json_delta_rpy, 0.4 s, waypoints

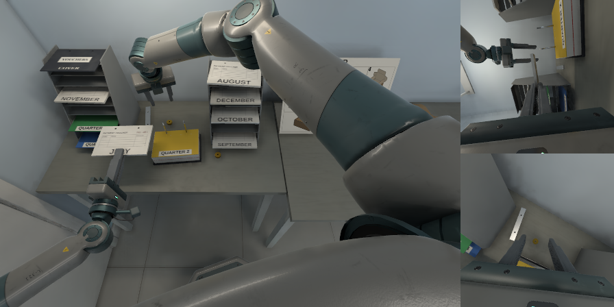R 817 34 142, 37 2 -93, 6 -100 1, 61. L 600 198 144, 96 -27 0, 0 0 -100, 6. Base. Camera 124 -20 714, 53 -18 -83, -31 -95 0

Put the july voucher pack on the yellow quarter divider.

{"right": {"position": {"x": 0.1, "y": -0.5, "z": 0.0}, "rotation": {"roll": 0.1, "pitch": 0.0, "yaw": 0.0}}, "left": {"position": {"x": 11.2, "y": -163.8, "z": -16.8}, "rotation": {"roll": 0.0, "pitch": 0.0, "yaw": 2.1}, "grip": 0.00}, "base": {"forward": -0.1, "left": -0.1, "turn_left": 0.0}}
